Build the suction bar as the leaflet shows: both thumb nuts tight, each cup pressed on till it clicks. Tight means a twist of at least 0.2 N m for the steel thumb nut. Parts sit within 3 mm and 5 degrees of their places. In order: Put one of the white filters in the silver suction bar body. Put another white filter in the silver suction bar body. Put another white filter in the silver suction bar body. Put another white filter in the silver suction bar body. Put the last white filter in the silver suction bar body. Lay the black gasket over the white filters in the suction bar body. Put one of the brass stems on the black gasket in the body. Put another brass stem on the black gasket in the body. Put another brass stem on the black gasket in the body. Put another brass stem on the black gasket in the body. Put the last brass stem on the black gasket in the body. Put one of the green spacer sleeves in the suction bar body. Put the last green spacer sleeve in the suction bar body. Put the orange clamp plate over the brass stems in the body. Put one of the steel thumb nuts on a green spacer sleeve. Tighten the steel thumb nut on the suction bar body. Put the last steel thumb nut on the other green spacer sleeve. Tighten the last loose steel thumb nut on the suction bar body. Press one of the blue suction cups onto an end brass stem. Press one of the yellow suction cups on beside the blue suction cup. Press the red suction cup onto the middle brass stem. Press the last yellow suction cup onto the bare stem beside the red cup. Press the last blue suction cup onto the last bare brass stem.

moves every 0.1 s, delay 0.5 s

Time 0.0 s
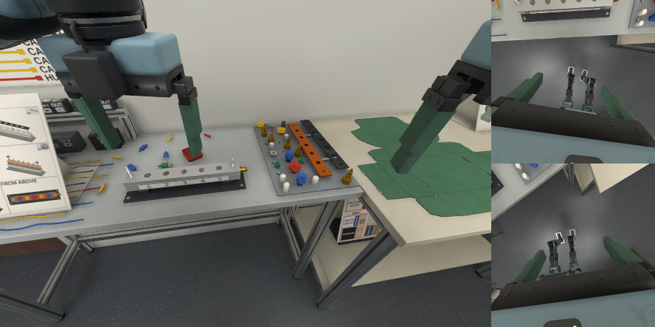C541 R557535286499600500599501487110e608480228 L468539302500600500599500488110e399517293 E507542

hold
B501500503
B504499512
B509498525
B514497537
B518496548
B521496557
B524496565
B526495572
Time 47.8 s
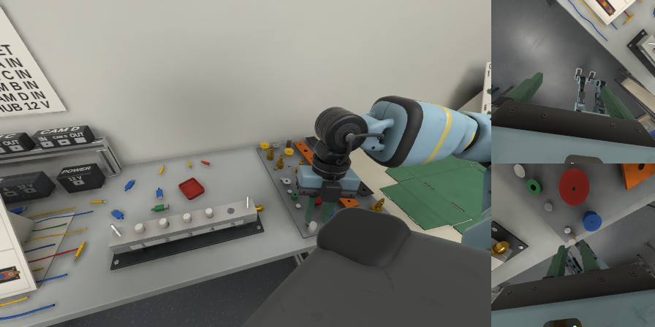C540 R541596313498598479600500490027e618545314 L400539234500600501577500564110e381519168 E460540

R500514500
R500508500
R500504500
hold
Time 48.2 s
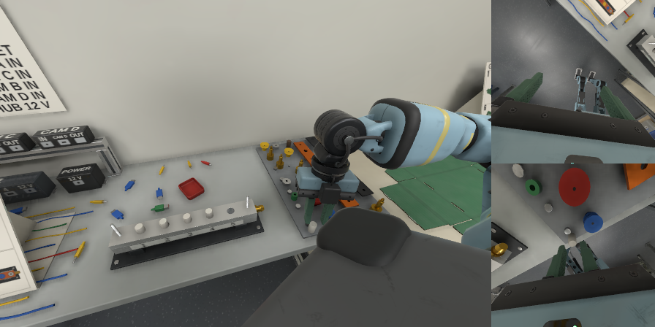C540 R540598313498598479600500490027e618545314 L400539234500600501577500564110e381519168 E460540

hold
R500500500500500500482
hold
hold
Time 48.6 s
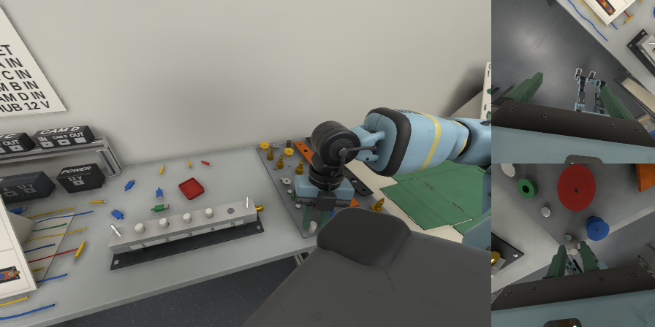C540 R540603313498598479600500490027e618546314 L400539234500600501577500564110e381519168 E460540

hold
hold
hold
R500486500
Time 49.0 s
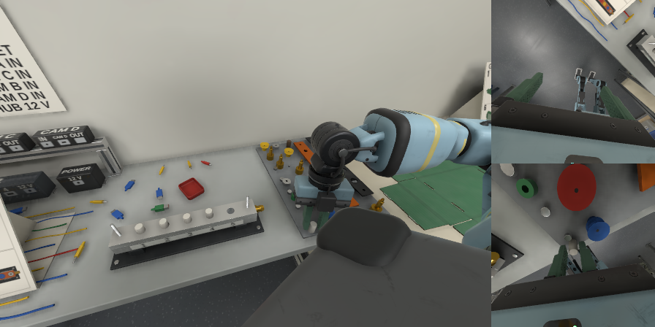C540 R540604313498598479600500490017e618546314 L400539234500600501577500564110e381519168 E460540

R500472502
R497461509
R493457516500501500500
R482460518500505500500
R470467517499509500500e471485525 Le500500499
R457477510499510499500e463480529
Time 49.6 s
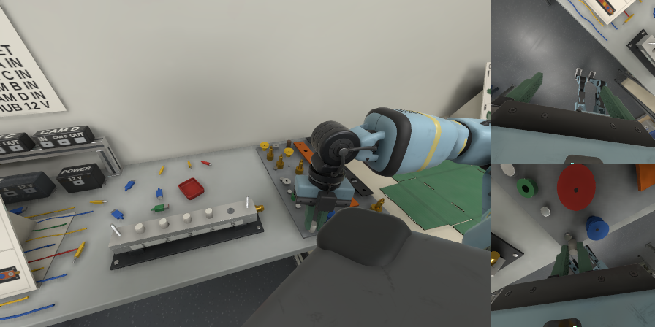C540 R540600313497598479600501490016e618545314 L400539234500600500577500564110e381519168 E460540

R450485503500510500500e456481529
R446491497500511500500e452485527
R446493496500511500500e451485523
R446495496500511501500
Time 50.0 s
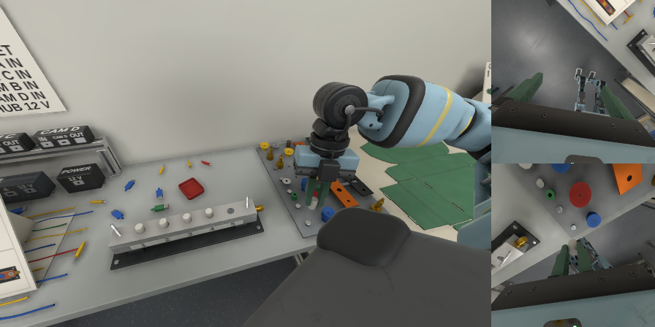C540 R535583319496598479599501485016e610541321 L400539234500600500577500564110e381519168 E460540

R447499496500510501500
R455511496500507501500
R466522497500504501500
R483526498
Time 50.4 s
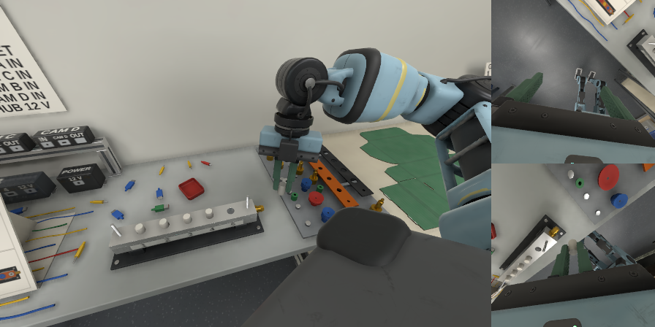C540 R514577320494598479595499470016e590534333 L400540234500600500577500564110e381519168 E460540

R495523500
R500516500e501504500
R501509500500500500500
hold
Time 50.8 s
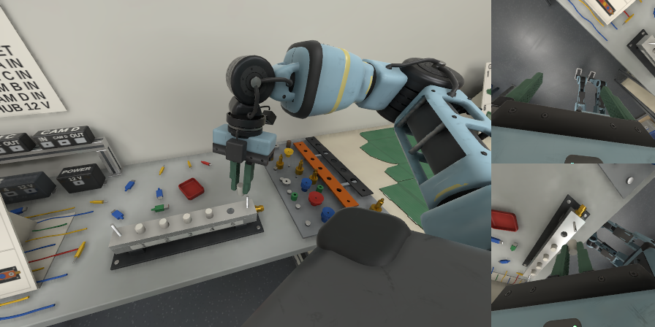C540 R495577318492598480591499459016e576532338 L400540234500600500577500564110e381519168 E460540

R500502500
hold
hold
hold
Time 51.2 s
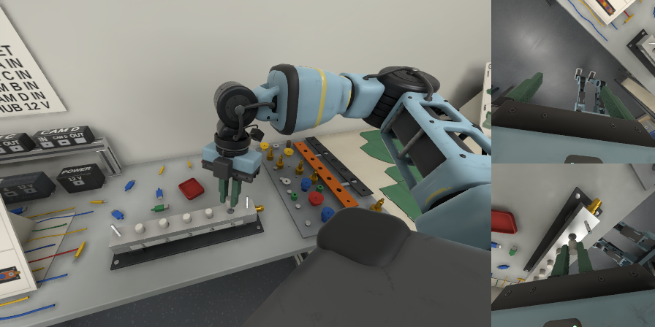C540 R490587318491597479591500458016e572535339 L400539234500600500577500564110e381519168 E460540

R500504500
R501507500501500501500
R501507500
R500506500
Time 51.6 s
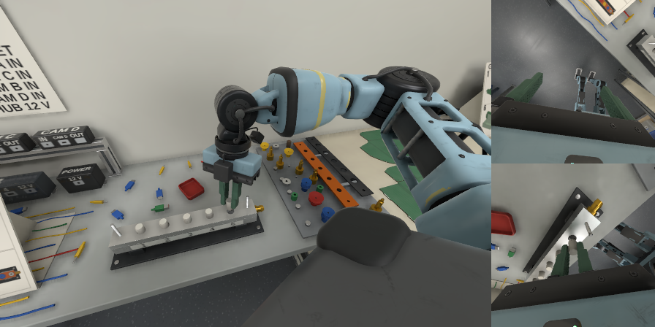C540 R490588318491597479591500458016e572535339 L400539234500600501577500564110e381519168 E460540

R500507500
R500507500
R500507500
R500507500
hold
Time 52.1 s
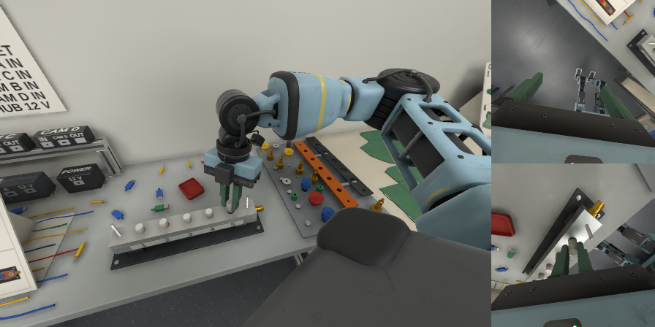C540 R490590318490598480591501458016e572536339 L400539234500600501577500564110e381519168 E460540

hold
hold
R500501500500500500515
R500501500500500500509
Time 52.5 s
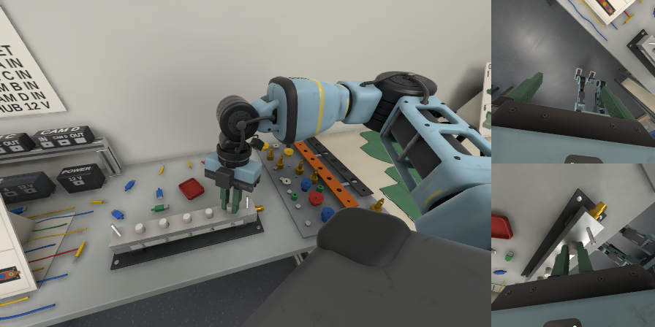C540 R490593318490598480591501458016e572537339 L400539234500600501577500564110e381519168 E460540

hold
hold
R500492500
R500477500
R505466504500499500500
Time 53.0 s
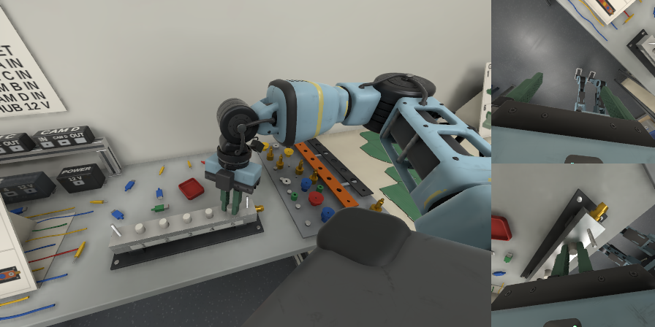C540 R490594318490598480591501458018e572538339 L400539234500600501577500564110e381519168 E460540

R514462510501496499500e512483495
R526471517502493499500
R536484525503491499500
R543495530503490498500
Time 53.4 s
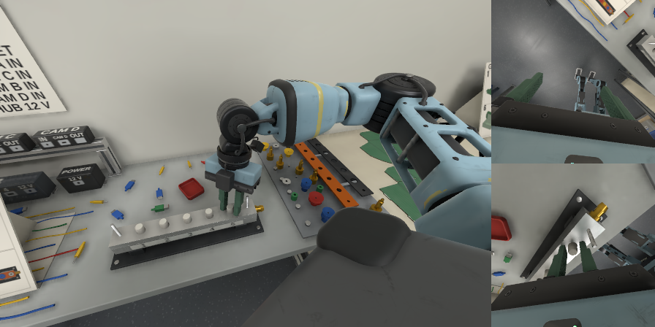C540 R490591318490598480591501458025e572536339 L400539234500600500577500564110e381519168 E460540

R546500531503489498500
R545502531503489499525e535507486
R545502531503490499500
R545502531503490499500
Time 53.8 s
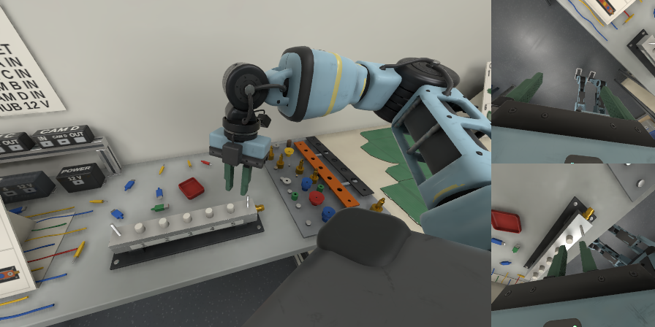C540 R496578322492598482593501463025e578531337 L400539234500600500577499564110e381519168 E460540

R545503531503490499500
R544502531504490499500
R545501531504490499500
R545501531504489499500
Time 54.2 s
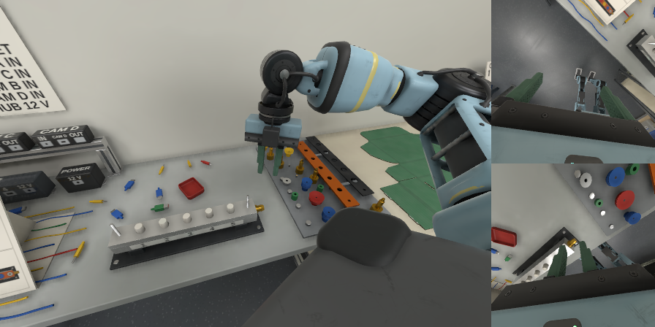C540 R515577335496599485598501478025e593535332 L400539234500600501577500564110e381519168 E460540

R545502531504489499500
R544503531503490500500
R544504531503490500500
R543507531504489500500
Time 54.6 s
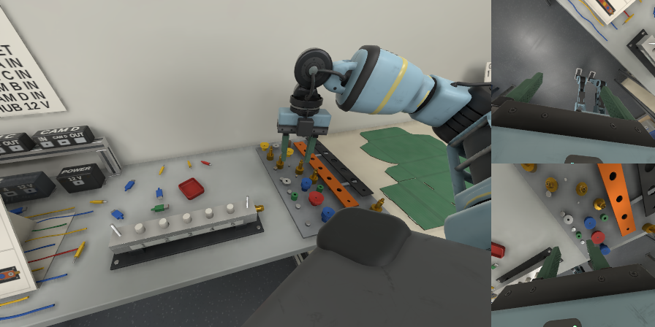C540 R535578348498599489600501493050e605539325 L400539234500600501577500564110e381519168 E460540

R542513530504489500500
R537522526503491500500
R528532520503493500500
R518534513502496500500
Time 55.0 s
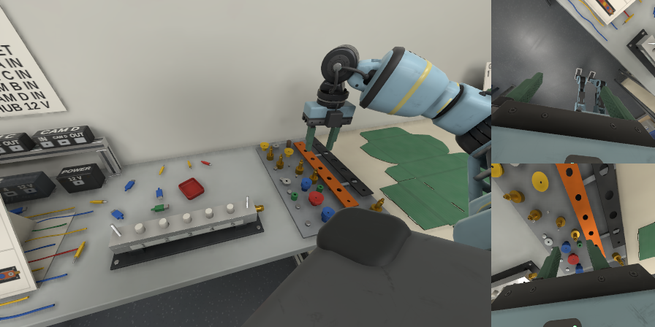C540 R556579363499600494599501510050e615543317 L400539234500600501577499564110e381519168 E460540

R508529505
R501520501
R499511500
R499505500
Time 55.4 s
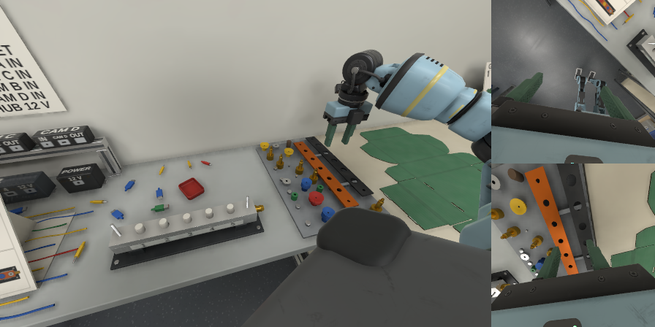C540 R573586375499600499597501524050e619545314 L400539234500600501577499564110e381519168 E460540

R500502500
hold
R500500500
hold
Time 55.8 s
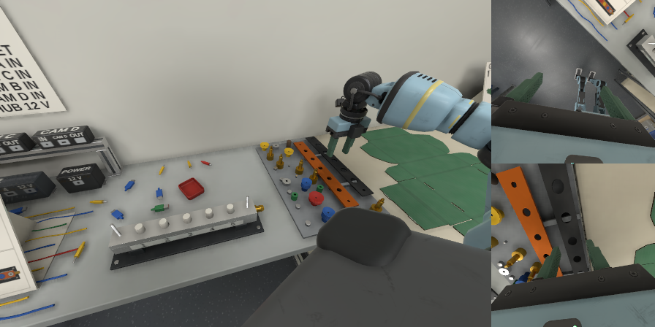C540 R577597377499600500596501526050e619545313 L400539234500600501577500564110e381519168 E460540

hold
R500506500500499500500
R499511500
R499513500
R500511500
R500507500
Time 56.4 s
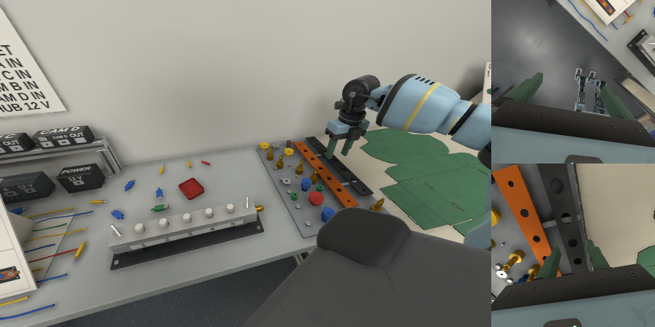C540 R577598377499600500597500526050e619545313 L400539234500600501577500564110e381519168 E460540

R500504500
hold
hold
R500500500500500500481
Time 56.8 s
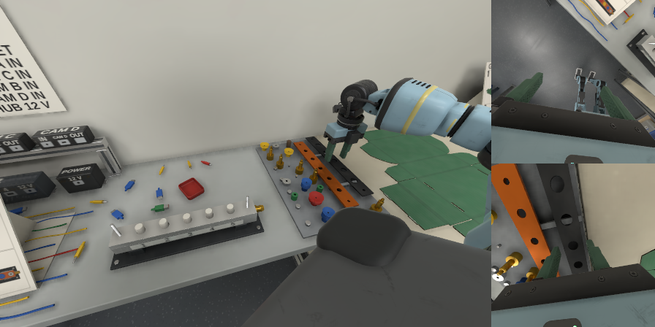C540 R576602377499600500596500527050e619545313 L400539234500600501577500564110e381519168 E460540

hold
hold
hold
hold
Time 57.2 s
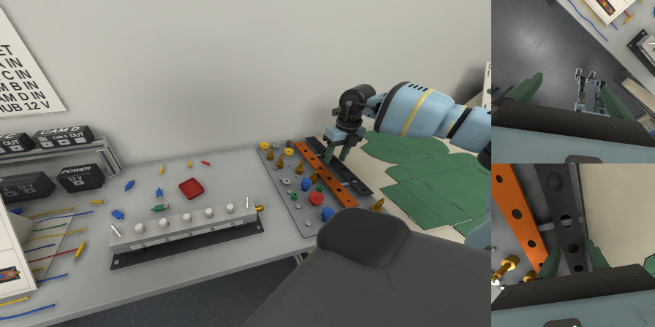C540 R576604377499600500596500527050e619546313 L400539234500600501577500564110e381519168 E460540

hold
R500487501
R500472501
R500458500
R498452498500501500500
R488455492500506500500
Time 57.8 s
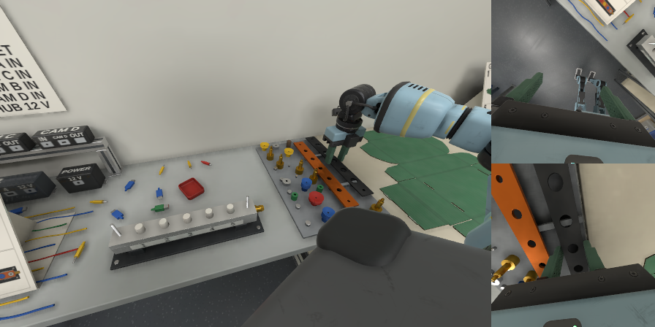C540 R576604377499600500596500527040e619546313 L400539234500600501577500564110e381519168 E460540

R477465485500512500500
R466477477500516500500
R460488472500518500500
R457495469499518500500
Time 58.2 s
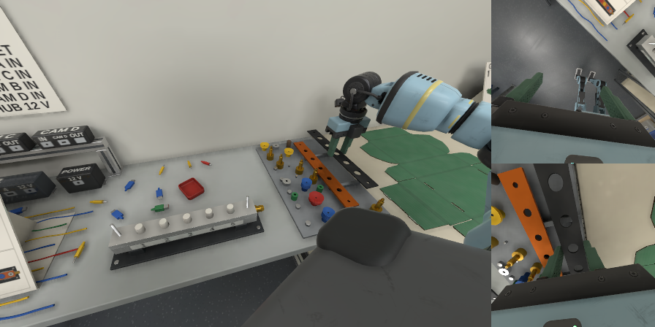C540 R576594377499600501596501527040e619545313 L400539234500600500577500564110e381519168 E460540

R457498470499518500500
R456498470500519500500
R456498469500519500500
R457498469499519501500e481493515 Le500500499
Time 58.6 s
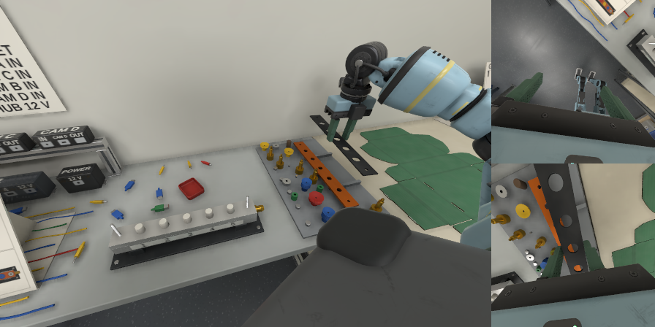C540 R565578370499600501600500509040e617543316 L400539234500600500577500564110e381519168 E460540

R457498470499519501500e478491516
R457497470500518501500
R457498469500518500500
R457497470500519500500
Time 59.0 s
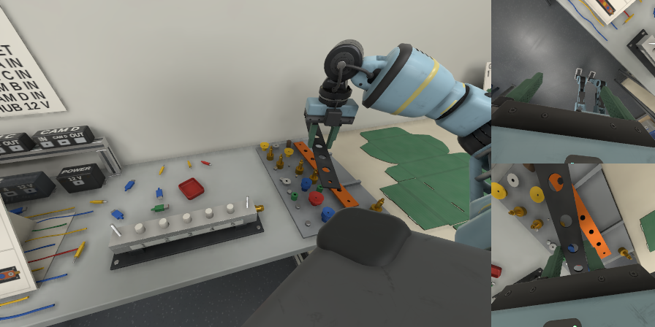C540 R549576358500600501599500484040e613542319 L400539234500600500577500564110e381519168 E460540

R457497470500519500500e464489517
R457497469500518501500
R457497469500519501500
R457497470499519500500
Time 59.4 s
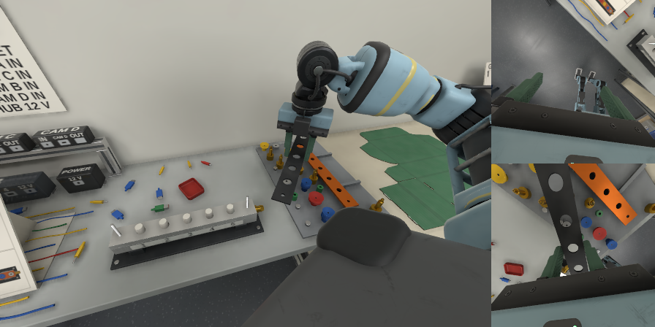C540 R531576345500600501591500458040e603540327 L400539234500600500577500564110e381519168 E460540

R458498470499519500500
R457498470500518501500e452487506
R457497470500518501500
R457497470500519500500
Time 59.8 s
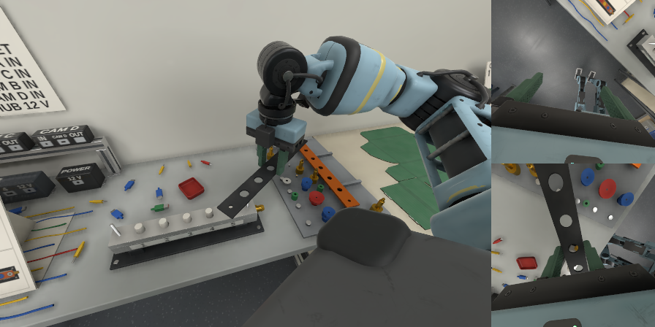C540 R512574332501600501576500435040e587535334 L400539234500600500577500564110e381519168 E460540

R457499470500519500500
R459504471500516501500
R463509474500512501500e459495493
R477515483
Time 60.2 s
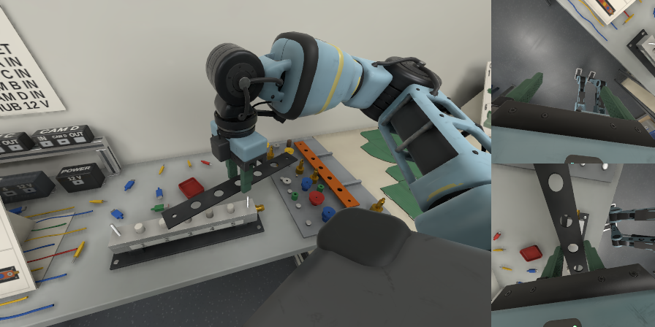C540 R494573319501600500555499417040e567530339 L400539234500600500577500564110e381519168 E460540

R490518492500502501500
R498516498
R500508501
hold
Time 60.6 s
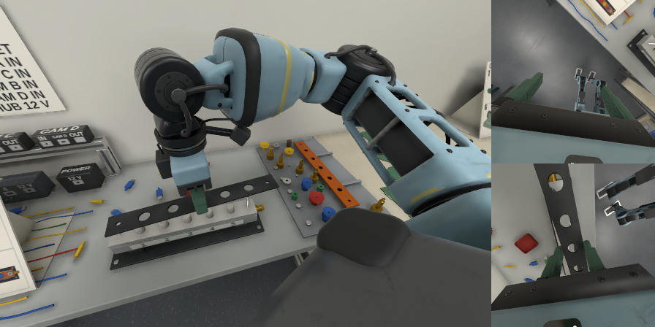C540 R474573305501600499529499404040e541526337 L400539234500600500577500564110e381519168 E460540

R500501500
hold
hold
hold
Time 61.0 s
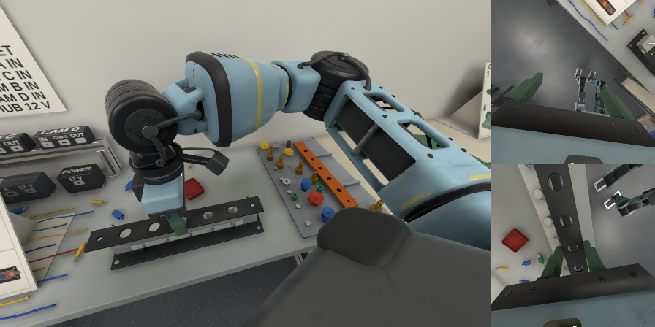C540 R469580301500600499525500403040e537529337 L400540234500600500577500564110e381519168 E460540

R498501507
R496502515
R496503519500500499500
R496503519
R496503516501500500500
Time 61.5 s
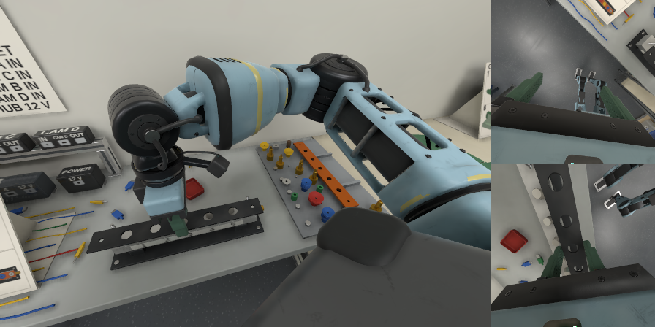C540 R469581302500600499526499403040e538529337 L400540234500600501577500564110e381519168 E460540

R497503511
R499503506
R499502502
R500503500
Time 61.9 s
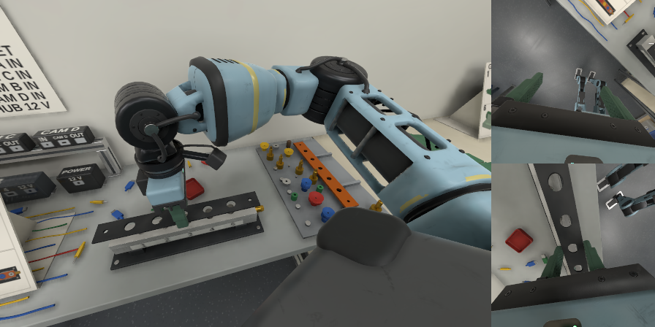C540 R467582309501600499526499403040e538531338 L400540234500600501577500564110e381519168 E460540

R500504500
R500507500
R500508500
R500506500
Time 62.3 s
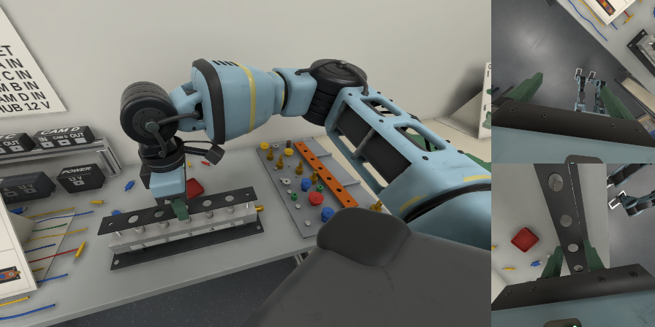C540 R466583312500600500526500403040e539532338 L400540234500600501577500564110e381519168 E460540

R500502500
hold
hold
R500506500
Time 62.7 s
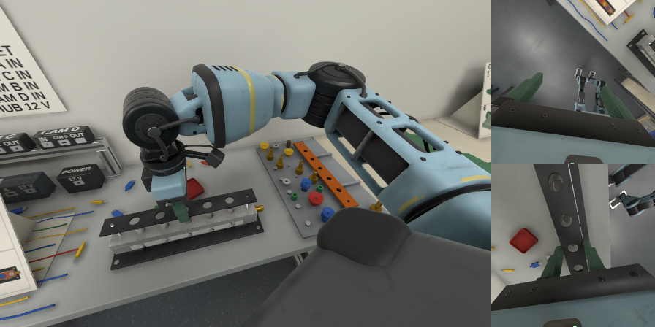C540 R466586312500600500526500403040e539533338 L400540234500600501577500564110e381519168 E460540

R500512500
R500515500
R500514500
R500513500
R500510499
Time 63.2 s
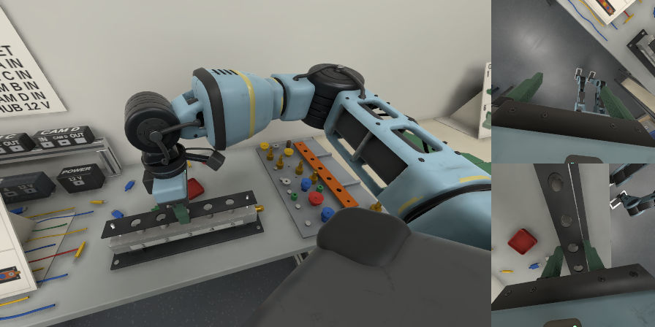C540 R466587312500600500526500403040e539534338 L400540234500600501577500564110e381519168 E460540

hold
R501503500
hold
hold
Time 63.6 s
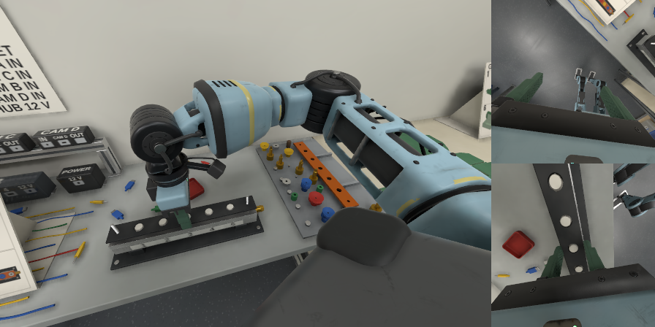C540 R466592312500600500526500403040e538536339 L400540234500600501577500564110e381519168 E460540

R501503500500500499514
R501503500500500499508
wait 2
R500491500e499493499
R500476500e502485499
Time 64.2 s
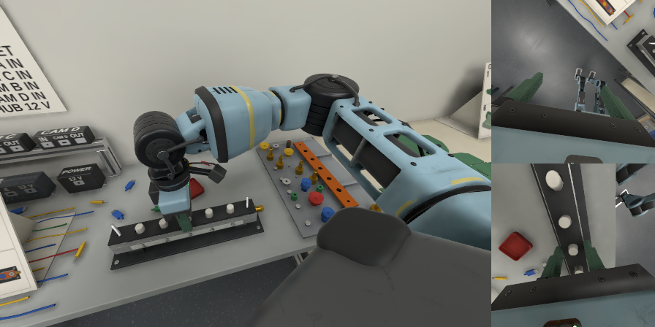C540 R466594312500600500526500403041e538538339 L400540234500600501577500564110e381519168 E460540

R504465502e506480499
R513461507
R526468514
R539483520
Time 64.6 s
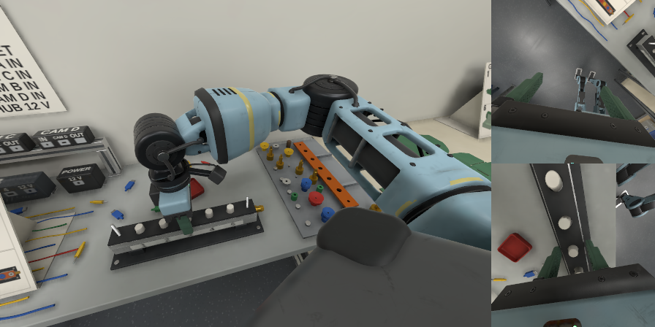C540 R466595312501600500526500403048e538538339 L400540234500600500577500564110e381519168 E460540

R546495524
R549500525500499500500
R549501525500499500475
R549502525500500500500e553506493
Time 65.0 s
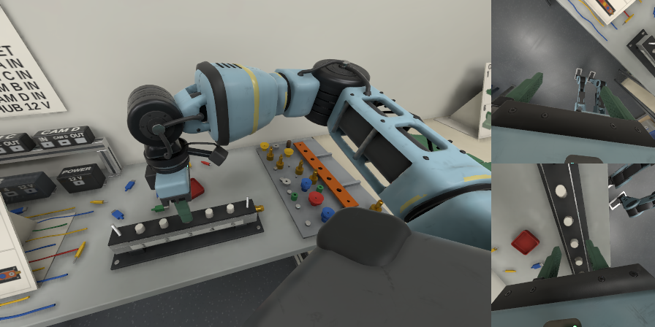C540 R469582313501600500526500403048e542531338 L400540234500600501577499564110e381519168 E460540

R548502524
R548502524
R548501525
R548502525
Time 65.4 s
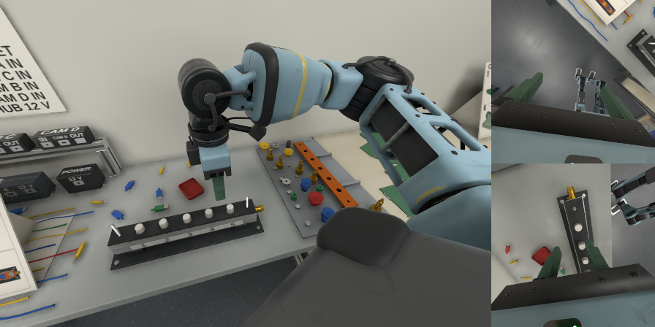C540 R487578322500600500526500403048e562532340 L400540234500600501577500564110e381519168 E460540

R548502525
R549502525
R549503525500499500500
R548505525
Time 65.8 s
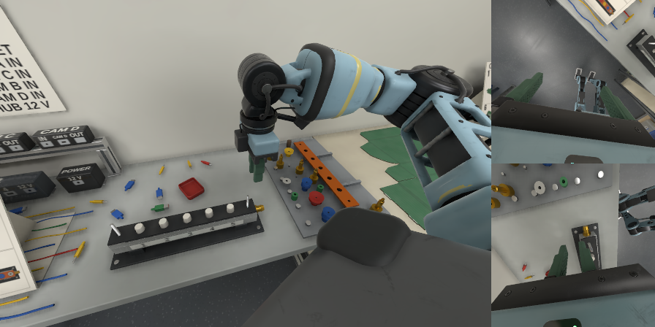C540 R511578334499600500526500403023e590536334 L400539234500600501577499564110e381519168 E460540

R546509524
R542515522
R531520516
R515523507
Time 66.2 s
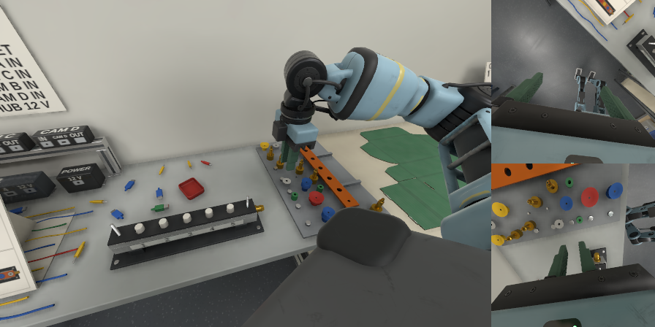C540 R529579344499600500526500404023e603540327 L400539234500600501577499564110e381519168 E460540

R504519502
R500511500
R500504500
R500502500
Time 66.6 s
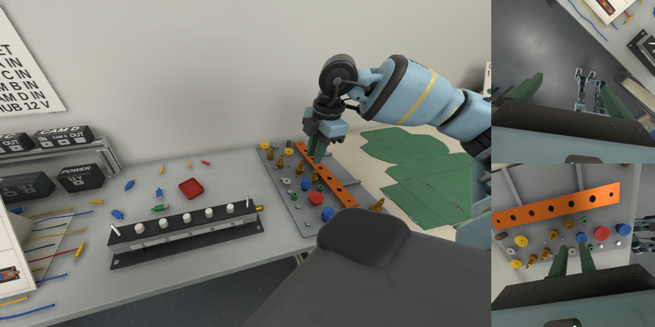C540 R551584355499600500527500404023e617544315 L400539234500600501577499564110e381519168 E460540

hold
hold
hold
R500510499
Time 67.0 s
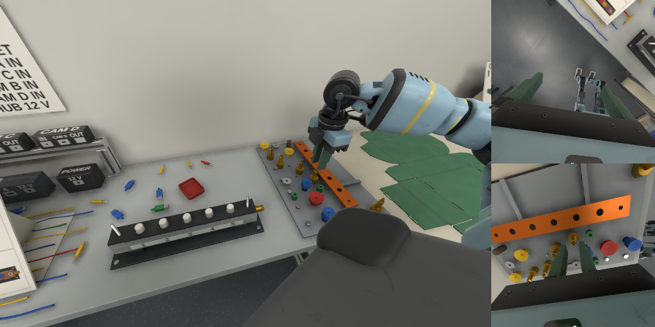C540 R553591356499600500527500404023e618544314 L400539234500600501577500564110e381519168 E460540

R500521499
R500523499500500501500
R500519500
R500512500
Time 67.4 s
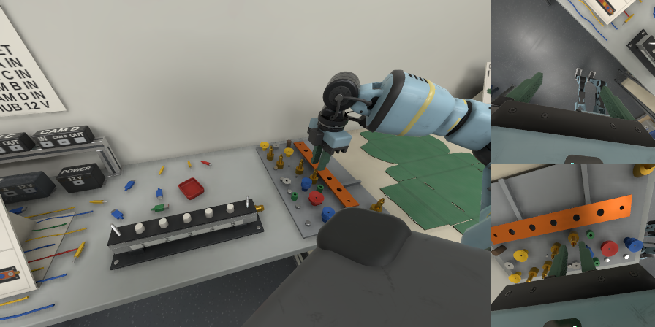C540 R553591356499600500527500404023e618544314 L400539234500600501577500564110e381519168 E460540

hold
R500501500
R500500500500500500484
hold
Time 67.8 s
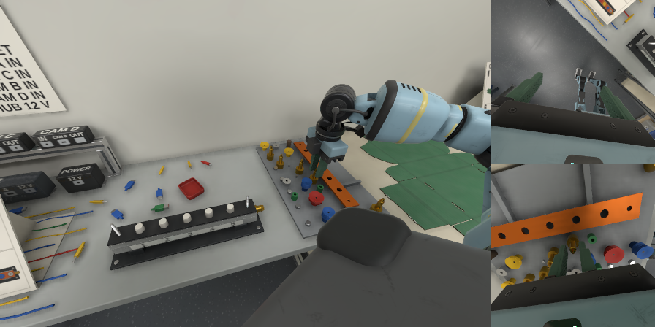C540 R553599356499600500527501404023e618545314 L400539234500600501577500564110e381519168 E460540

hold
hold
hold
hold
